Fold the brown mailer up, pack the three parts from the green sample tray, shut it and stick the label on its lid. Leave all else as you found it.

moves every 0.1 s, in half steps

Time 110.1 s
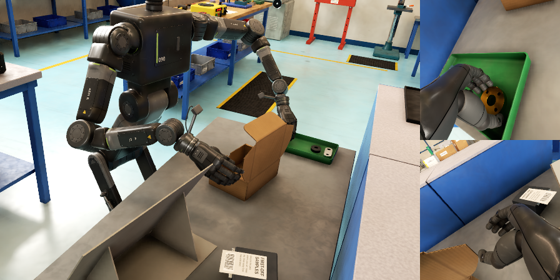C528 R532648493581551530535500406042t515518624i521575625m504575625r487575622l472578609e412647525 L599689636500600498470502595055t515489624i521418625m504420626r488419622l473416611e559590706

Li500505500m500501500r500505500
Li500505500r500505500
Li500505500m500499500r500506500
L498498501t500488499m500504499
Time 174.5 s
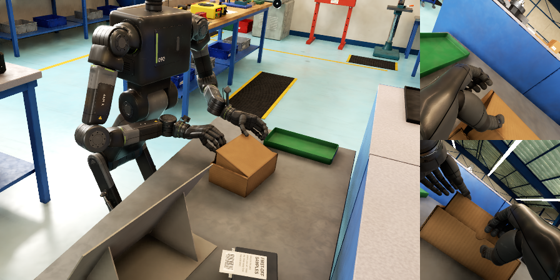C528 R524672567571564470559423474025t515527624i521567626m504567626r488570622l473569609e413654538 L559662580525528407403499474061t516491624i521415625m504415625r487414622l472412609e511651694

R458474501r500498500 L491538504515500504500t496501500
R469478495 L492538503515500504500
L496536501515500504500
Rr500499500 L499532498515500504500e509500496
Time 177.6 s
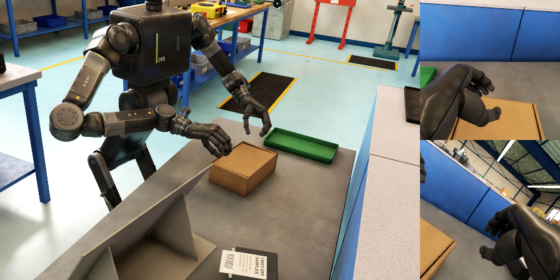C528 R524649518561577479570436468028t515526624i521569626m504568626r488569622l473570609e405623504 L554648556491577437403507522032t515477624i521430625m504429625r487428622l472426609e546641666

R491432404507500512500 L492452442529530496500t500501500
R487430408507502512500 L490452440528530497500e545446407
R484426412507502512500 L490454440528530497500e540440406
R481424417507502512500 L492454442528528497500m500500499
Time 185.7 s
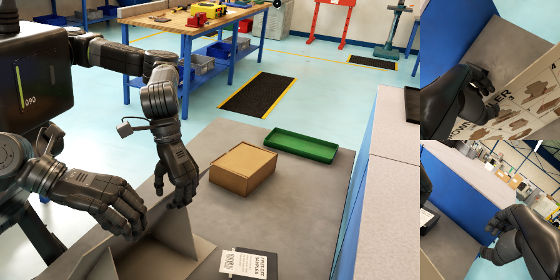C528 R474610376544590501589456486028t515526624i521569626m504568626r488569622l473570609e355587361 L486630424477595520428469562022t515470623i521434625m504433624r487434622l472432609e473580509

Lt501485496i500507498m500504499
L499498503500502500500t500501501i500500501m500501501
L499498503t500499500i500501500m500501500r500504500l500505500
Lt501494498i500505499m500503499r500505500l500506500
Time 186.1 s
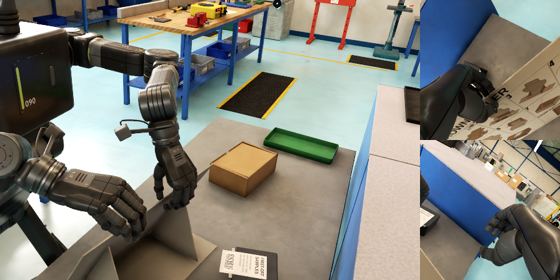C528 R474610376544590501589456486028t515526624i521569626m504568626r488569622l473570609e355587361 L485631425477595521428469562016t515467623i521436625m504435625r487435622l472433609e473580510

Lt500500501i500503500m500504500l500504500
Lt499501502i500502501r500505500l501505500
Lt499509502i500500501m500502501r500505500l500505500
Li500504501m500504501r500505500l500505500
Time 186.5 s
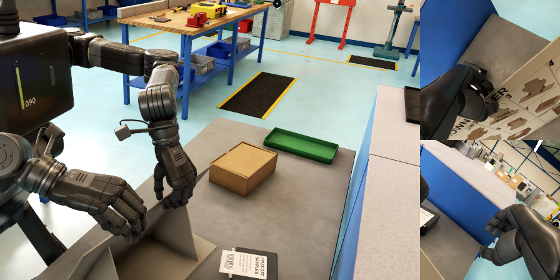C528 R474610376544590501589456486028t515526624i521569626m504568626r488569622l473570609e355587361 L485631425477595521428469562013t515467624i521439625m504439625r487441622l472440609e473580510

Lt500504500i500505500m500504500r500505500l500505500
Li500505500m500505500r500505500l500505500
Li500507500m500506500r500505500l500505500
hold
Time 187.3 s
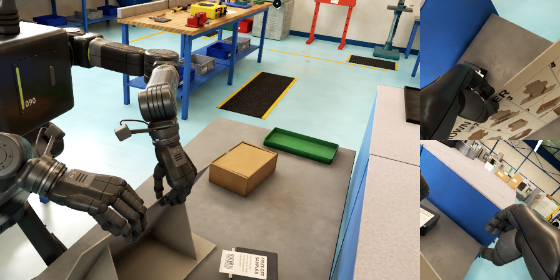C528 R474610376544590501589456486028t515526624i521569626m504568626r488569622l473570609e355587361 L485631425477595521428469562000t516465623i521450625m504448624r487451622l472449609e473580510

Li498515492
Lt503476490i500519492m500506498r501506497l500502500
Li501520491
Lm501506498
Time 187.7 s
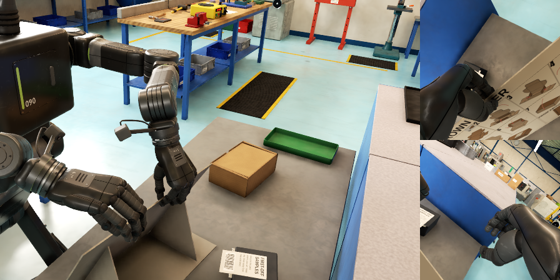C528 R474610376544590501589456486028t515526624i521569626m504568626r488569622l473570609e355587361 L485631425477595521428469562000t516462623i520450625m503450624r487452622l472451610e473580510

Lt502475489l500502499
hold
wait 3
L499494504
hold
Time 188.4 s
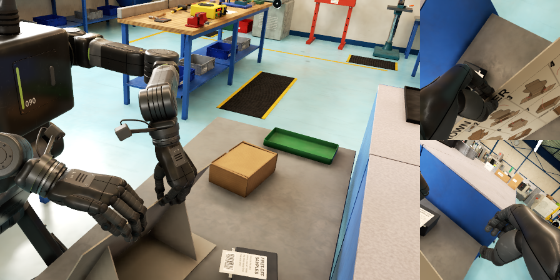C528 R474610376544590501589456486028t515526624i521569626m504568626r488569622l473570609e355587361 L485630425477595521428469562000t516463623i521450625m504451624r487452622l472452609e473580510

hold
hold
L499494515l502500500
L499492532
L499494556
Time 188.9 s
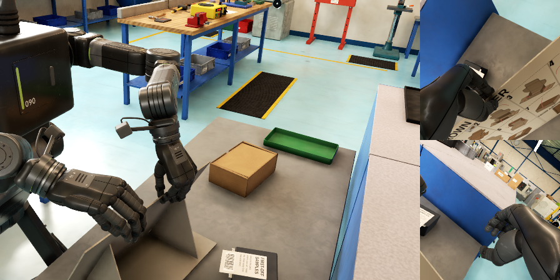C528 R474610376544590501589456486028t515526624i521569626m504568626r488569622l473570609e355587361 L485630427477595520428469562000t516463623i521450625m504451624r487453621l473451609e475580513

L498496566
L499496551
hold
hold
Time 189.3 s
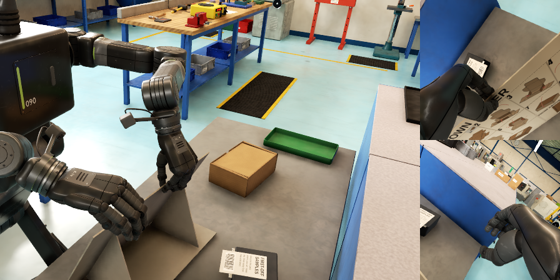C528 R474610377544590501589456486028t515526624i521569626m504568626r488569622l473570609e355587361 L485630436477595520428469562000t516463623i521450625m504451624r487453621l474452609e478581522

L497498499
hold
hold
hold
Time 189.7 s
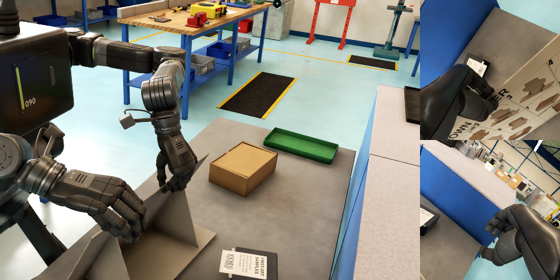C528 R474610376544590501589456486028t515526624i521569626m504568626r488569622l473570609e355587361 L485630436477595521428469562000t516463623i521450625m504451624r487453621l474452609e478581521

L500498506
L499498504
hold
hold
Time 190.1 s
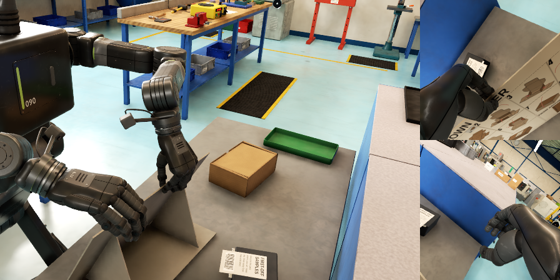C528 R474610376544590501589456486028t515526624i521569626m504568626r488569622l473570609e355587361 L485630436477595521428469562000t516463623i521450625m504451624r487453621l474452609e478581522

L498498537
L496496573e518498570
L499498598t501475489i498520490m500505497r501503499l499500500e521498588
L499496598e515500590
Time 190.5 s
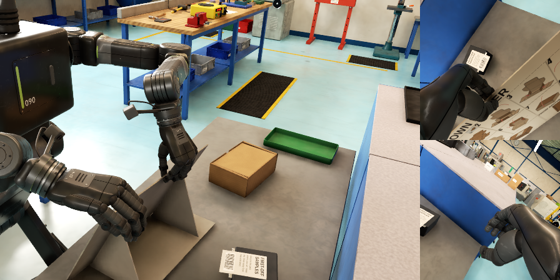C528 R474610376544590501589456486028t515526624i521569626m504568626r488569622l473570609e355586361 L485630449477595520428470562000t516463623i521450625m504451624r487453621l474452609e481581533

L498498596e510504588
L497498592e505502587
L497498592e500502585
L497498594e495502589
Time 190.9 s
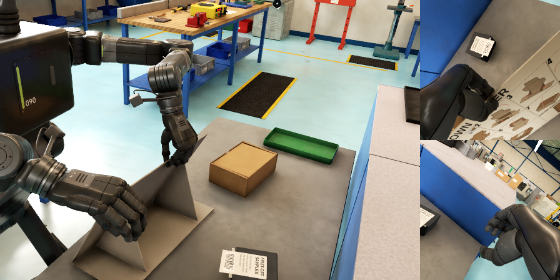C528 R474610376544590501589456486028t515526624i521569626m504568626r488569622l473570609e355587361 L485630467477595520428470562000t516463623i521450625m504451624r487453622l473452609e482581550

L499496594e491498588
L499498594
L497498594
L498496590
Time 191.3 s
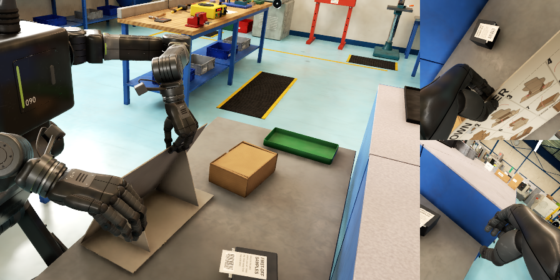C528 R474610376544590501589456486028t515526624i521569626m504568626r488569622l473570609e355587361 L485630485477595520428469562000t516463623i521450625m504451624r487453622l473452609e480582568

L497500575
L499500556t500476489
L498500530
L500498511
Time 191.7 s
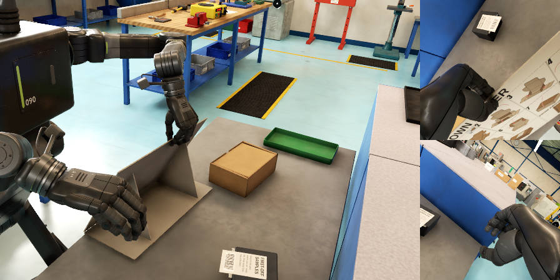C528 R474610376544590501589456486028t515526624i521569626m504568626r488569622l473570609e355586361 L484630495477595520428469562000t516463623i521450625m504451624r487453622l473452609e476582580

hold
hold
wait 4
L498498501
hold
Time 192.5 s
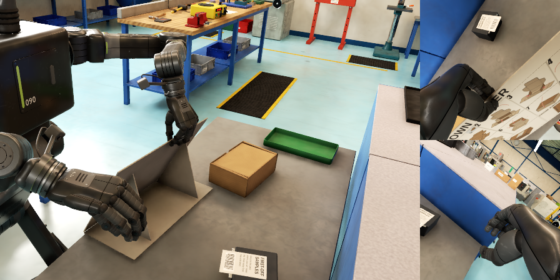C528 R474610376544590501589456486028t515526624i521569626m504568626r488569622l473570609e355586361 L485630494477595521428469562000t516463623i521450625m504451624r487453622l473452609e476582579

hold
hold
R519528525498500494500
R540558547497502491500
R552578564496502489500
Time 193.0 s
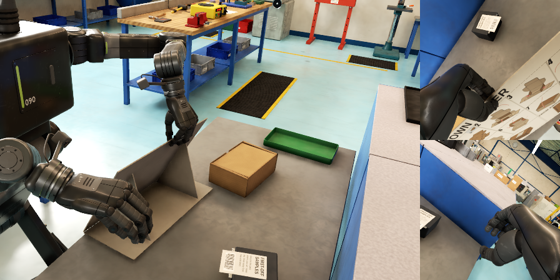C528 R477615380547588500588454486028t515526624i521569626m504568626r488569622l473570609e358590361 L484630494477595521428469562000t516463623i521450625m504451624r487453622l473452609e476582579

R554576562495502487500 Lt499476489i498521489
R552576562495500487500
R551576560495500487500
R551574560495502487500
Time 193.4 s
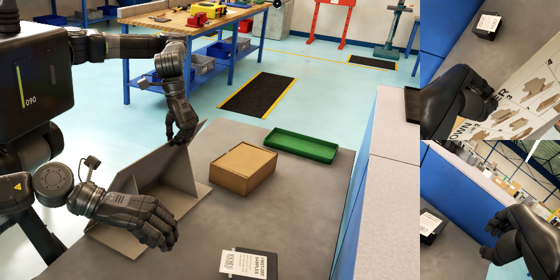C528 R488630392554584497583446487028t515526624i521569626m504568626r488569622l473570609e369604364 L485630494477595521428469562000t515463623i520450625m504451624r487453622l473452609e476582579

R552576562495502487500
R552576562495502487500
R550576563495502487500e547590560
R550576563495502487500e543586568
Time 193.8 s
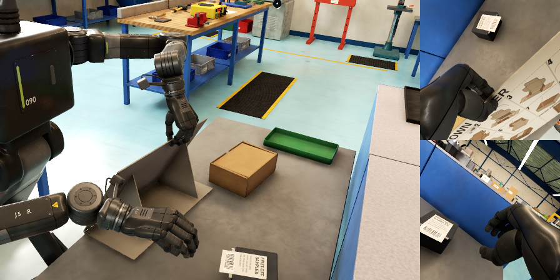C528 R499646404561579495578439488028t515526624i521569626m504568626r488569622l473570609e379623374 L485630494477595521428469562000t515463623i520450625m504451624r487453622l473452609e476582579

R548574564495502487500e540584577
R547574566495502487500e537584587
R547574566495502487500e533580594
R547574568495502487500e533574605
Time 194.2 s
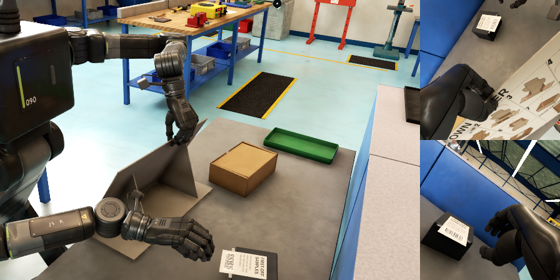C528 R509661416567574492573432489028t515526624i521569626m504568626r488569622l473570609e387639390 L485630495477595520428469562000t515463623i520450625m504451624r487453622l473452609e476582579

R542572566495502487500e529564606
R525556553e517546583
R508540533e505528551
R498516513
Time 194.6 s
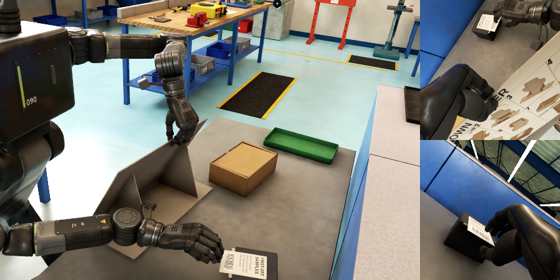C528 R516672427571570490569428490028t515526624i521569626m504568626r488569622l473570609e391648407 L485630495477595520428469562000t515463623i520450625m504451624r487453622l473452609e476582579

L497496499
R497498499
R497498499
hold
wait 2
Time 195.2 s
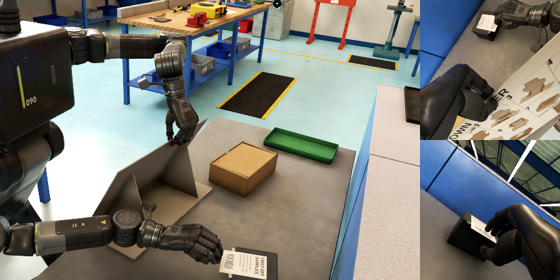C528 R515673427571569490569428490028t515526624i521569626m504568626r488569622l473570609e390649408 L485630495477595520428469562000t515463623i520451625m504451624r487453622l473452609e476582579

R499496498
hold
hold
R497498499 Lt499476490i498522489r500502499
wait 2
R520498497
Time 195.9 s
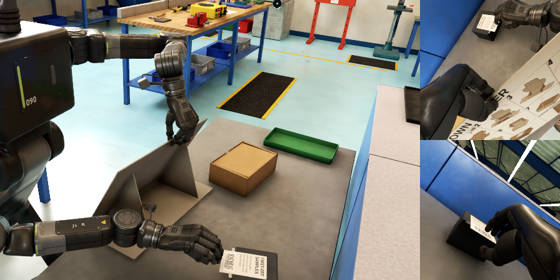C528 R515673427571569490569428490028t515526624i521569626m504568626r488569622l473570609e390649407 L485630495477595520428469562000t515463623i521451625m504451623r487453622l473452609e476582579

R542498494
R550494493
R538494495
R522484496
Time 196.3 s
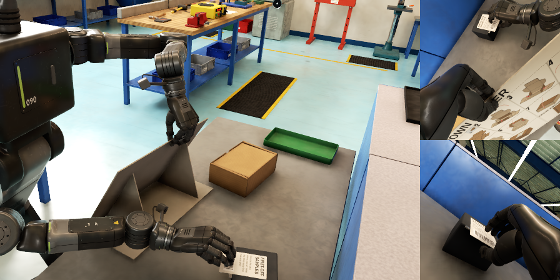C528 R524673425571570490569428490028t515526624i521569626m504568626r488569622l473570609e398647411 L485630495477595520428469562000t515463623i521451625m504451623r487453622l473452609e476582579

R508476497
hold
R497490499
hold
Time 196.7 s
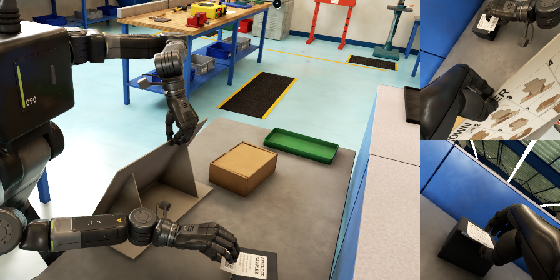C528 R525670425571569490569428490028t515526624i521569626m504568626r488569622l473570609e399646410 L485630495477595520428469562000t515463623i521451625m504451623r487453622l473452609e476582579

Rt500503500i500496500m500497500r500497500l500497500
Rt500505500i500494500m500494500r500494500l500495500
Ri500494500
Rt500504500i500494500m500494500r500494500l500495500
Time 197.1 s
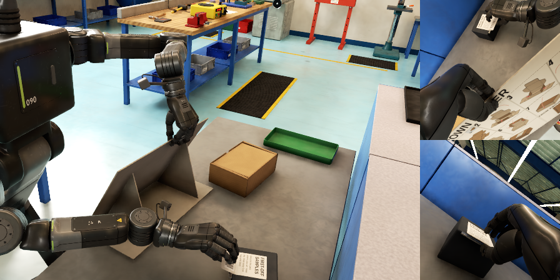C528 R525670425571569490569428490019t515529624i521564626m504563626r488564622l472566610e399646410 L485630495477595520428469562000t515463623i521451625m504451623r487453622l473452609e476582579

Rt500504500i500494500m500494500r500494500l500494500
Ri500494500m500494500r500494500l500494500
Rt500504500i500494499m500494499r500494500l500494500
Rt500504500i500494499m500494499r500494500l500494500
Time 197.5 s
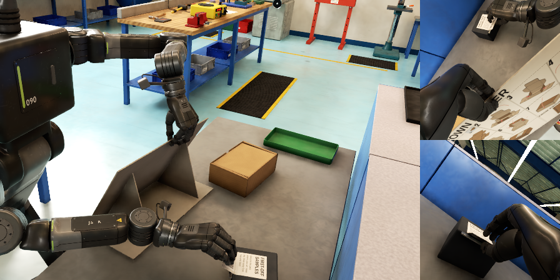C528 R525670425571569490569428490008t515533624i521557626m504556626r488558622l472559610e399646410 L485630495477595520428469562000t515463623i521451625m504451623r487453622l473452609e476582579

Rt500504500i500494500m500495500r500494500l500494500
Rt500504500m500496500r500495500
Rt500505500i500497500
Rt500505500
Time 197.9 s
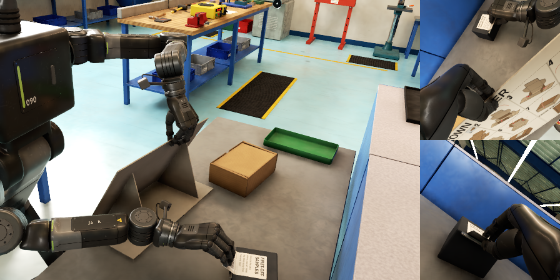C528 R525670425571569490569428490000t515537625i521552626m504552625r487551622l472554610e399646410 L485630495477595520428469562000t515463623i521451625m504451623r487453622l473452609e476582579

Rt501505498i500496498m500498499r500496500l500496500
Rt502516493i499490496m501495497l500495500
Rt503526487i498484493m501492496r501495498
Rt504529486i498483493m501492496r501494497
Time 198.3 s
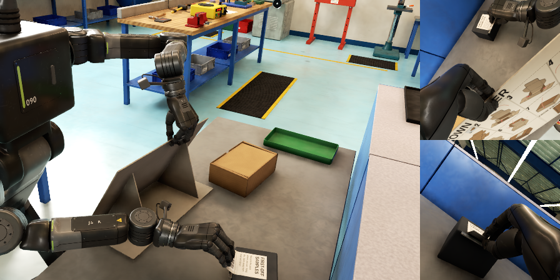C528 R525670425571569489569428490000t515540624i522550625m504551625r487549623l472549610e399646410 L485630495477595520428469562000t515463623i521451625m504451623r487453622l473452609e476582579

R498496501
R500488500t503528486i496484492r501495498
R504478499
R508464499
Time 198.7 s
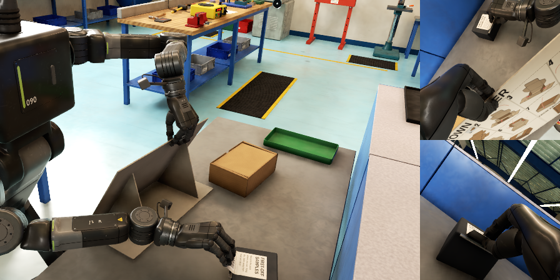C528 R526669425571569490569428490000t515540623i521550625m505550625r488548622l472549610e400645409 L485630495477595520428469562000t515463623i521451625m504451623r487453622l473452609e476582579

R510454499
R514450497e522474479
R514448497t504526488i499483492m500491496e524470477
R513444495
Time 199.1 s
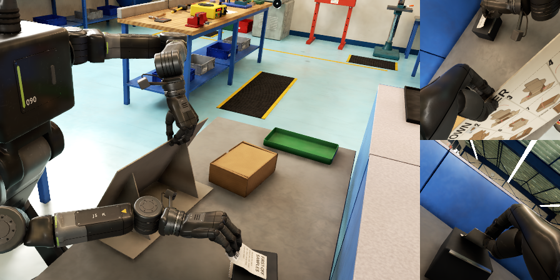C528 R529660425571569489569428490000t515541623i520550625m505551625r488544620l472549610e403641405 L485630495477595520428469562000t515463623i521451625m504451623r487453622l473452609e476582579

R510438499
R496428499
R480428503
R480450503
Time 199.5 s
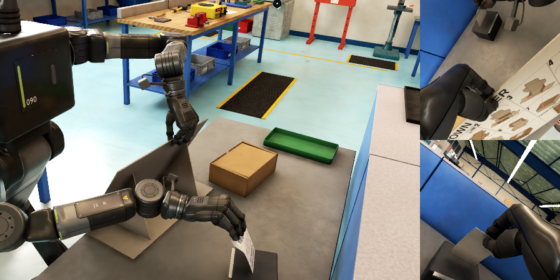C528 R529647425571569490569428489000t515541623i519551625m504551625r488544620l472549610e405636400 L485630495477595521428469562000t515463623i521451625m504451623r487453622l473452609e476582579

Li497522488m501504498r501501500
R497494499
hold
hold
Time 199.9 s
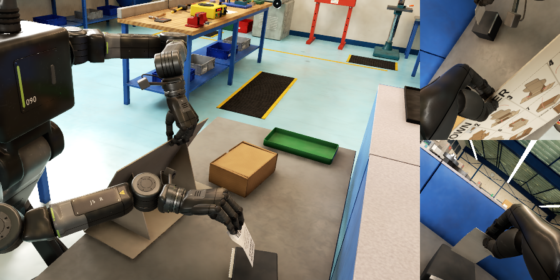C528 R528645425571570490569428490000t515541623i519551625m504551625r488544620l472549610e405635399 L485630495477595521428469562000t515464623i521451625m505451624r488453622l473452609e476582579

R477476464
R456456429e460468429
R441442404e446454413
R441444406500500500500e442450419
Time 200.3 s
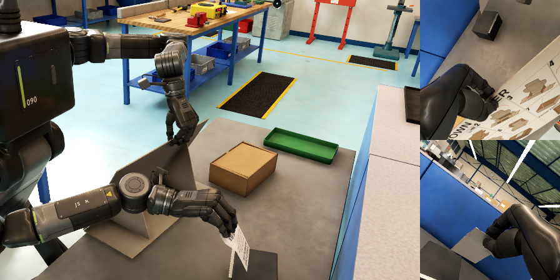C528 R521638414571569489569428489000t515541623i519551625m504551625r488544620l472549610e398630388 L485630495477595521428469562000t515464623i521451625m505451624r488453622l473452609e476582579

R441442406e438448427
R445446409e437444431 L499498498
R445444409 L498496488
R445444409t503525488i500482492m501491495 L498494471
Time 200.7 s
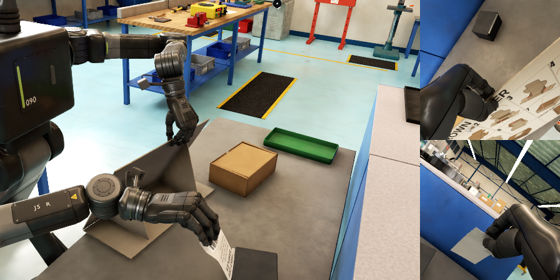C528 R510628396571569489569428490000t515541623i519551625m504551625r488544620l472549610e386619374 L485630494477595521428469562000t515464624i521451625m505451624r488453622l473452609e476582578

R442442408 L498492446
R442444408 L499494424e523492428
R444444407 L498496411t500475490r501503498e523492415
R445444409 L500498409e519496409
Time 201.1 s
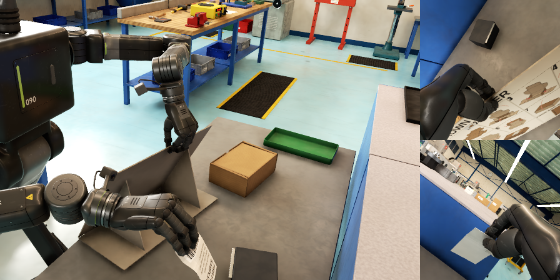C528 R499617377571569489569428490000t515541623i520550626m505551625r488544620l472549610e372606365 L485630480477595521428469562000t515464624i521452625m505451624r488452622l473451609e480581565

R443444410 L500498411e514500412
R445444416m500490494 L498496411e508498410
R464464445 L499498413e503500414
R484482480 L499498413e498500411
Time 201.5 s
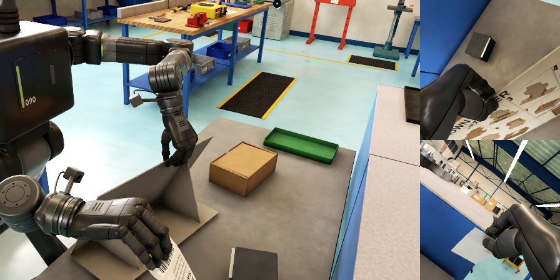C528 R489608361571569489569428489000t515541623i520550626m505550625r488544620l472549610e361594362 L485630462477595521428468562000t515464624i521452625m505451624r488452622l473451609e482581547

L501496413e494496411
L501498413e489494408
L501498413t501475489l501502499
L498494411
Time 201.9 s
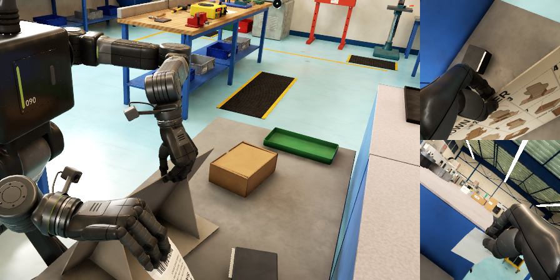C528 R490607361571570489569428489000t515541623i520551626m505550625r488544620l472549610e360594362 L485630445476595521428468562000t515464624i521452625m505451624r488452622l473451609e480580530

L498494411
L498496416
L501500432497502499500
L502502451
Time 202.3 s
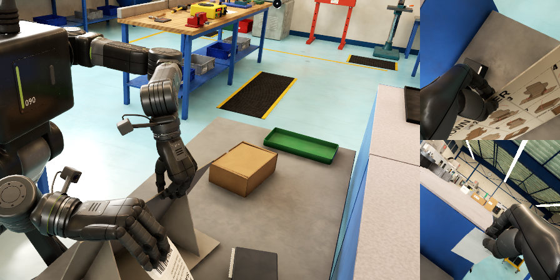C528 R489607361571570489569428489000t515541623i520551626m505550625r488544620l472549610e360594362 L485630428476595521429468563000t515464624i521452625m505451624r488452622l473452609e475580513

L502502476497502499500
hold
hold
hold
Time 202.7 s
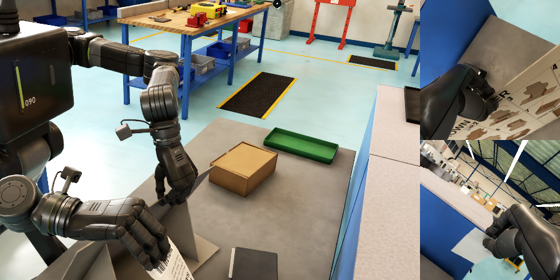C528 R489607361571569489569428489000t515541623i520551626m505550625r488544620l472549610e360594362 L486630424477595521429469564000t515464624i521452625m505451624r488452622l473452609e473581510

hold
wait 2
R499498504
R500498506
hold
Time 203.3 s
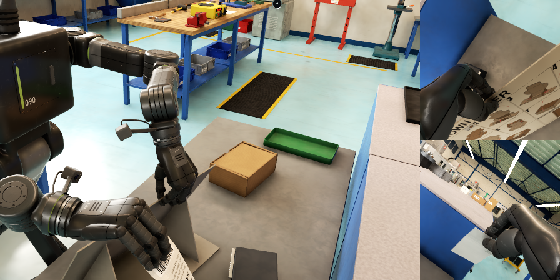C528 R490607361571569489569428489000t515541623i520551626m505550625r488544620l472549610e361594362 L486630424477595521429469564000t515464624i521452625m505451624r488452622l473452609e473581510

R498498505
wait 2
Lt501487496i498511495m500502499r500501499l501500500
Lt501500500i500501500m500501500r500501500l501500500
Lt500501500i500499500m500499500r500499500l500499500
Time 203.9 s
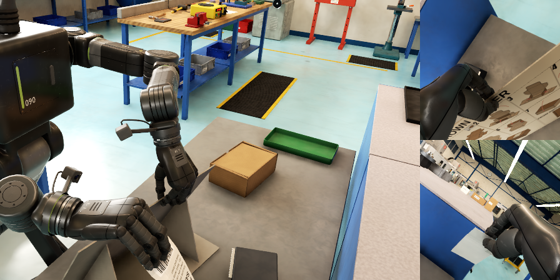C528 R489608361571569489569428489000t515541623i520551626m505550625r488544620l472549610e361594362 L486631424477595521429469564000t516465624i520450625m505451624r488452622l474451609e473581510

Lt500502500i501499500m500498500r500498500l499498500
Lt500502500i501495501m500497500r500497500l501499499
Lt500502500i501496501m500497500r500497500l500497500
Rt504524489 Lt500507500i500487499m500489500r500486501l499488500
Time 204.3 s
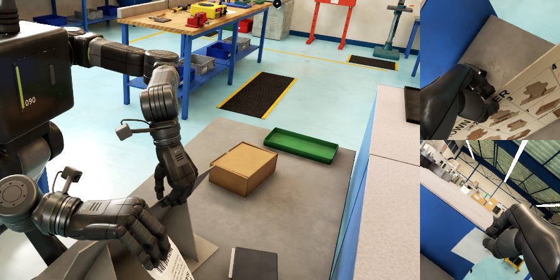C528 R489607361571569489569428489000t515541623i520551626m505550625r488544620l472549610e361594362 L486630424477595521429469564006t516468624i522446626m505447624r488448622l474449609e473581510

Lt500509500i500486499m500489500r500481501l499483501
Lt500506500i499488499m499487501r500486499
Lt500502500l500490500
hold
